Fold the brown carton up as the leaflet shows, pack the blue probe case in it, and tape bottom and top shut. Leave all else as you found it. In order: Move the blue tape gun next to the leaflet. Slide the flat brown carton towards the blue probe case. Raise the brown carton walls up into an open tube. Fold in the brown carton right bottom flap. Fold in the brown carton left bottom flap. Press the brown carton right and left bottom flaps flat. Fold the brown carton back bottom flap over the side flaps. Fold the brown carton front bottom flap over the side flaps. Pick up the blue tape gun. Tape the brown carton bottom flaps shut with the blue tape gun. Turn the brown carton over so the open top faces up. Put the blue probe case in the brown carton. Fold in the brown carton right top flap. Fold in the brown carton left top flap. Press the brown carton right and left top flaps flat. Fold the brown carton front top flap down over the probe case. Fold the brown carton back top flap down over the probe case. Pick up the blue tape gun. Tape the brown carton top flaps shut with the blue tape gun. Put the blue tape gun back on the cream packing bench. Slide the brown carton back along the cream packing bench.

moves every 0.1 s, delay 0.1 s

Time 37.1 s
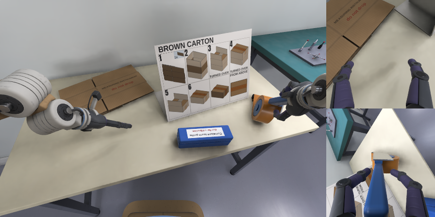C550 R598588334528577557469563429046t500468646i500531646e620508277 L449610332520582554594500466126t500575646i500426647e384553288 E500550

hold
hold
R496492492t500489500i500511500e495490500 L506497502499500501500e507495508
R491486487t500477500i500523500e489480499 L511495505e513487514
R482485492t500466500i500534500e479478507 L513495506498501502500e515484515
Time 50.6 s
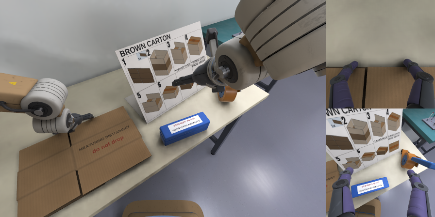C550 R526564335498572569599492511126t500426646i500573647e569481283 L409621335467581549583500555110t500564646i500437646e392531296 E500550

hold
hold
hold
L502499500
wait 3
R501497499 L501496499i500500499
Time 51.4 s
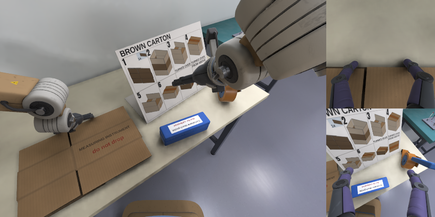C550 R526564335498572569599492511126t500426646i500573647e569481283 L409621335467581549583500556110t500564646i500437647e392531296 E500550

R501492499e505502507 L501491499e496499498
R501484498e507499512 L501484499e494497496
R501478498e506493511 L500478499e494491495
R501473499e506489508 L501473498e495487496
R501473499e506488507 L501472498e496485496
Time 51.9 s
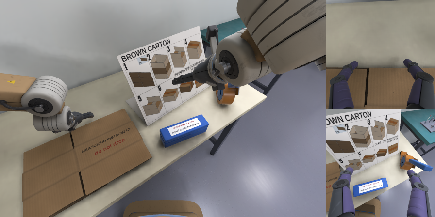C550 R526563336498572569599492511126t500426646i500573647e572485287 L409620336467581549583500556110t500564646i500437646e390534295 E500550

R501477499e503488506 L501475499e498485497
R501480499e502488506 L501479499e499486498
R501479499e502488506 L501478499e499485498
R501477499e502487505 L501477499e499482498
R501477498e502487505 L501477499e500481499
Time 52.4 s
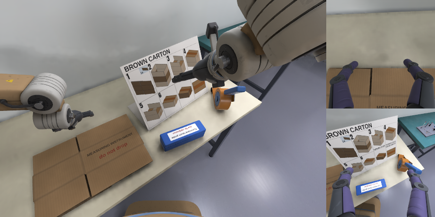C550 R526562337498572569599492511126t500426646i500573647e573490290 L409619337467581549583500556110t500564646i500437646e389538294 E500550

R501480498e501488505 L501479499e500482499
R501480499e501487504 L501479499e500482499
R501482499e500486503 L501482498e500483499
R501487499e499487504 L501486498e500486499
hold
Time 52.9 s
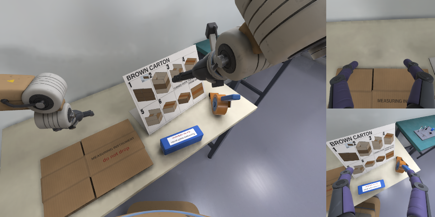C550 R526563338498572569599492511126t500426646i500573647e574493292 L409620338467581549583500556110t500564646i500437646e388539294 E500550

R501499498
hold
hold
hold
R503510507e500504502 L524498498498508501500t500506500i500494500e515490510
R505522517501501500500e501514509 L546497498495516501500t500510500i500489500e532480519
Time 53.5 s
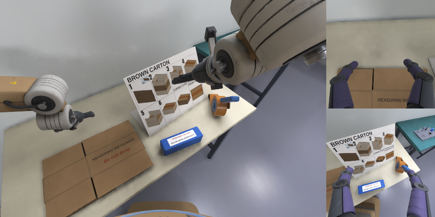C550 R526565338498572569599492511126t500426646i500573647e573492293 L409621338467581549583500556110t500564646i500437646e389539294 E500550

R506527521 L555496498494519501500e539474520
R506527521 L555497497493519501500t500505500e540477517
R505527520501500501500 L553497496493519501500t500502500e536484512
R504527519501501501500 L552497496494519501500i500500501
R504527519 L554497497495519500500
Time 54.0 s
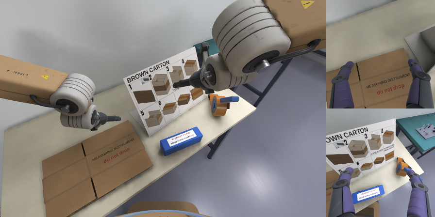C550 R528581350499571570599492509126t500426646i500573647e574505300 L440621337483586548598507521126t500574646i500426646e412527304 E500550

R504526520502500500500 L553498498495519500500
R505527521502501501500 L554498497496520500500
R505527521 L554497497498520500500
R505526520 L553497497498519499500
R504527520501500500500 L553498497498519499500
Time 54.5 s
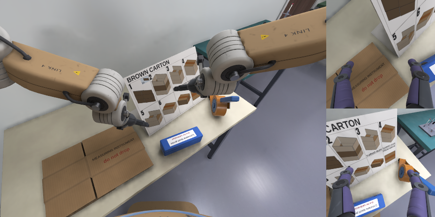C550 R530594361500571571599492508126t500426646i500573647e575515303 L466620336498589546599509488126t500575646i500426647e424528306 E500550

R504527521502501500500 L553498497498520500500
R504525519 L549498498498519500500
R502515511501500501500 L531497498499512499500
hold
hold
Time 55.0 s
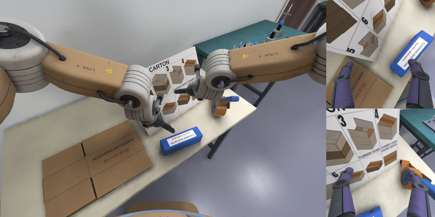C550 R532608371501570572600492506126t500426646i500573647e574526305 L492620335512591540590508456126t500575646i500426647e437529305 E500550

R499498498 L498499499
hold
B495504507
B485511521
B475519536
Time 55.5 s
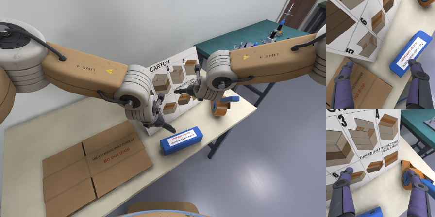C551 R532608371500570572600493506126t500426646i500573647e574526305 L492620335512591540590507456126t500575646i500426647e437529305 E500550

B466526550
B458530559
B453533566
B450535572
B450535571
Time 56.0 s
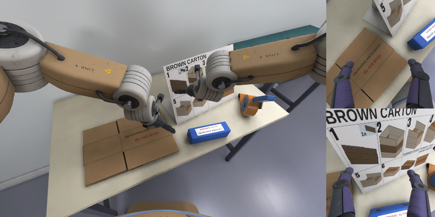C551 R532607370500569572600493506126t500426646i500573647e574526305 L492620334512591541590507457126t500575646i500426647e437529305 E500550

B451535568
B457531560
B464526551
B474519538
B484512523
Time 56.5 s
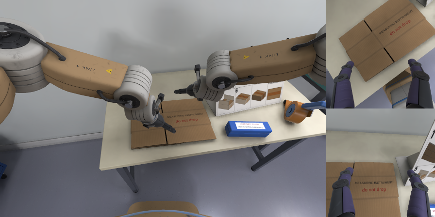C550 R532607371501569572599492506126t500426646i500573647e576526306 L493620335513590541590507457126t500575646i500426647e439529306 E500550

hold
hold
hold
hold
hold
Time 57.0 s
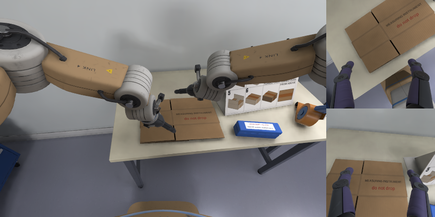C550 R532608371501570572600493506126t500426646i500573647e574526305 L492620335512591540590507457126t500575646i500426647e437529305 E500550

hold
hold
hold
hold
hold
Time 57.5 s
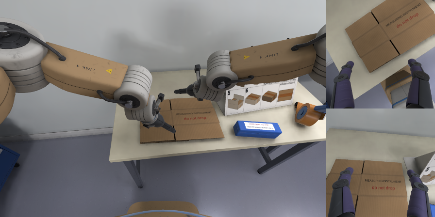C550 R532608371500569572600493506126t500426646i500573647e574526305 L492620335512591541590507457126t500575646i500426647e437529306 E500550

R499518498 L499511498
R499537498 L499524499
R498546498 L498530499
R498544498e494537499 L498529499
R498544498e496539497 L499529498
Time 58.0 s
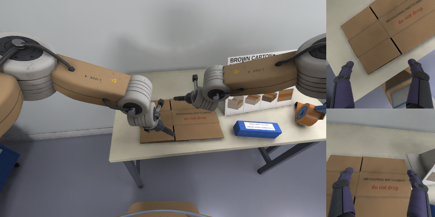C550 R531623371501570572600493506126t500426646i500573647e571540306 L492631335512591540590507457126t500575646i500426647e439538305 E500550

R499541497 L499527498500499500500
R500526497501499500500 L499516498
L499504499
hold
hold
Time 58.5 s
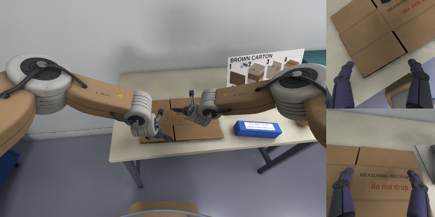C550 R531638370500569572599492507126t500426646i500573647e570549305 L491640335511591540590507457126t500575646i500426647e440543305 E500550

hold
hold
L498499499
hold
hold
L499498498
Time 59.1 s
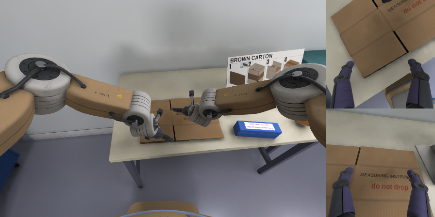C550 R531638370500569572599493507126t500426646i500573647e570549305 L491640335512591540590507457126t500575646i500426647e439543305 E500550

hold
hold
R499512499e499516496 L500510500498500500500
R499525499e496527493 L500521501495500501500
R500524499e494523494 L500521500495501501500
R500517498e496518495 L500516500497500501500
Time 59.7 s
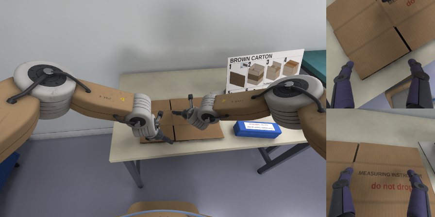C550 R531646370500570572599492507126t500426646i500573647e569556303 L491647335511593535590506457126t500575646i500426647e441548304 E500550

R500512498e498515495 L499511499
R501509498e498512495 L499507499
R501507498e498509496 L499504499
hold
hold
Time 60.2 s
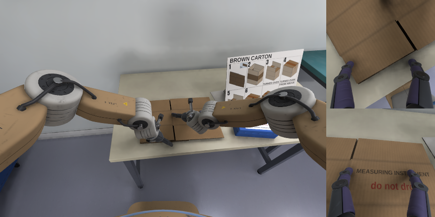C550 R531649371499569573600495506126t500425646i500573647e569560302 L491651336510593534590506457126t500575646i500426647e442551304 E500550

hold
R500506498
R500507498 Lt500499501
hold
Rt500502501 Lt500498501
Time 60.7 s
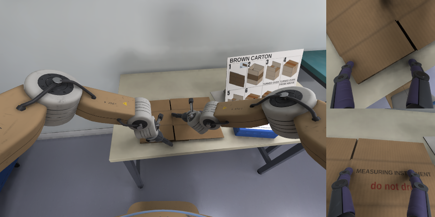C550 R531650372497569573600497507126t500424645i500573647e570561302 L491651336511593534590506457126t500575646i500426647e442551304 E500550

Li500500499
hold
L500500500
R500506499 L500500502 B499501500
R502506501t500503502 L502500503 B497503500
R503506504 L502500505i500500501 B494504499
R503506506 L503500507 B492505499
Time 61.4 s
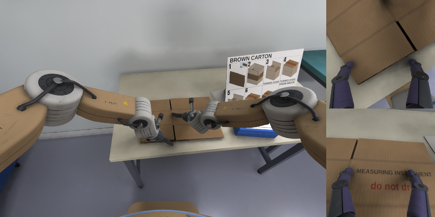C550 R532650372497569573600497507126t500425646i500573647e570561301 L492651337511593534590505457126t500575646i500426646e442551303 E500550

R505506508499500494500 L505500509t500497501 B490507498
R505506510 L505500510 B489508498
R506507510t500503501 L505500511i500501500 B489508498
R506507510 L505500511 B489508498
R506507510 L505501511500499501500i500501500 B489508499
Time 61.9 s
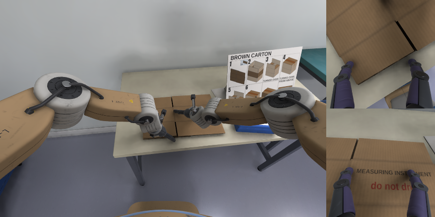C550 R534650378496569572600497508126t500425646i500573647e569561302 L495651342511593534590505457126t500575646i500425647e447552303 E500550

R505506509500500495500 L505500510 B489508499
R504506507 L503500508 B491507499
R503506505 L502500506t500497501 B493505499
R501506503 L501500504 B495503499
hold
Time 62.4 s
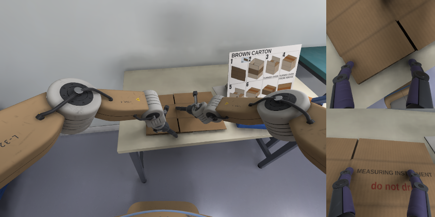C550 R537650384496569572600497509126t500426646i500573647e568563301 L498651348510594534590505458126t500575646i500426647e453554300 E500550

R500506498 Lt500497501
hold
hold
R499498499500500500500 L500496501
L501494503
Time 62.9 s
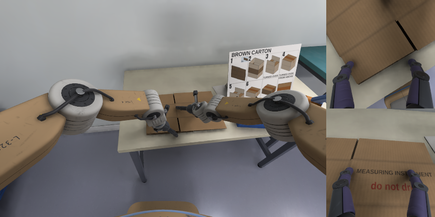C550 R537650384495569572600498509126t500426646i500573647e569562302 L498651348510594534590505458126t500574646i500426646e453553300 E500550

L501495505t500499500
R499499497t500501500 L499497506501500500500t500502499e504507497
L498498506e504509497
Rt500500499 L498498505e503507496
L499498502t500501500
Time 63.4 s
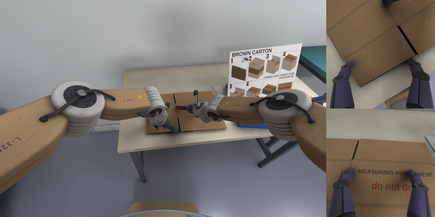C550 R537649383495569573600499509126t500427647i500574647e569562301 L498650351510593534590506458126t500574646i500426647e454555298 E500550

Rt500499500 L498499500502500499500
Rt500499500 L498498499509499498500
Rt500499500 L498497497516499496500
L498497496518500495500
L498498496519500494500t500498501
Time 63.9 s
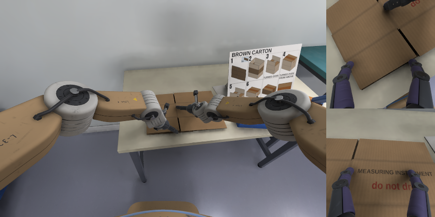C550 R537649383495569573600498508126t500427646i500574647e569562301 L498650351513587548591509459126t500576645i500426647e446556301 E500550

Rt500498499 L498498496519499494500
L498498496518499494500
L499499497518500494500t500497501e494514496
L498499497519500495500e497518494
Rt500498500 L497499496519499495500t500497501
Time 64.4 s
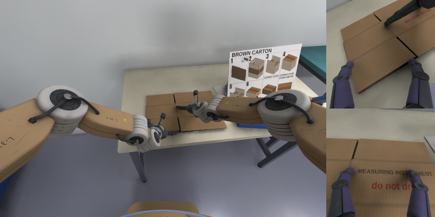C550 R537649383495569573600498508126t500426646i500574647e568562301 L498649350521566572591513462126t500575646i500426647e441560301 E500550

L498500497518499495500
Rt500497499 L500499500515500495500e506520489
L500498503512500496500e493526487
L497497507507499498500
L497497509
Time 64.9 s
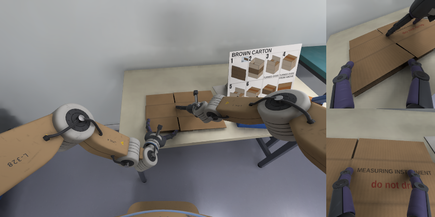C550 R537649384495568573600498508126t500425646i500574647e568562301 L497648350525542587593516466126t500575646i500426647e442570296 E500550

L499497507
L500498502t500497502
Rt500500501
hold
hold
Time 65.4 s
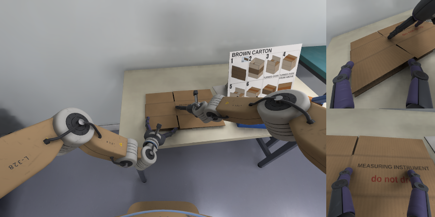C550 R537649384495569573600498508126t500424646i500574647e568562301 L497648353525539588593516466126t500575647i500426647e442571295 E500550

R500503498499500496500
R500506498499500494500t500500499
R499506496499500495500 Lt500498500
R499507496t500502500 L500499501
Rt500503500 L499499505
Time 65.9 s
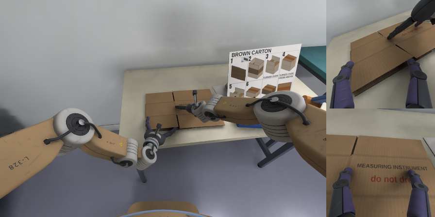C550 R537649385497568573600496507126t500423645i500574647e566563301 L497648353525539589593516467126t500573647i500426647e442571296 E500550

Rt500503501 L498499508t500499500
L497498511
Rt500504502 L497497512
L498497509
Lt500492503
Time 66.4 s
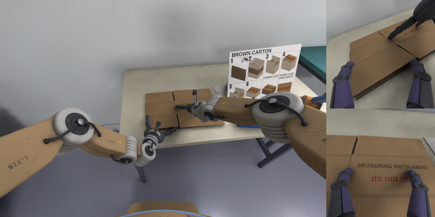C550 R537650385498568573600497506126t500424645i500574647e566564301 L496648356526540588592516465126t500580644i500426647e442571296 E500550

Lt500490504
R501506493498498495500t500503502 Lt500488505
Lt500487506
Rt500504502 Lt500486506
L499497504500496500500t500485506
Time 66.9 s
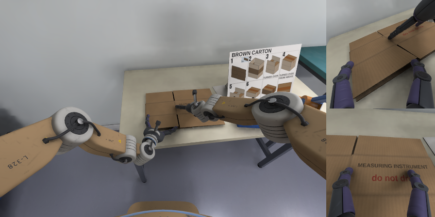C550 R537649385498568573600496506126t500425646i500574647e566563301 L496648357527540587592516464126t500580644i500426647e441570296 E500550

L500497498495496502500t500485506
L501496492489496503500t500485506
L502496488485497504500t500487505
L503496487484498505500
L503497491481499505500t500500499e492495504
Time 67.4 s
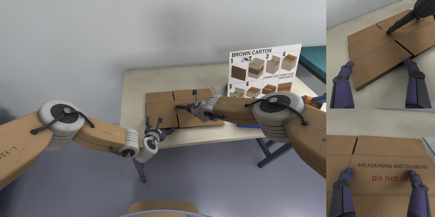C550 R537649385498568573600497506126t500425646i500574647e566563300 L497648353522556580592514464122t500565650i500426647e437568298 E500550

L502498498478500506500t500508497e501492504
L501499503476500507500t500510496
L501500504476500507500t500508497
L501501504476500506500
L501502503477499506500
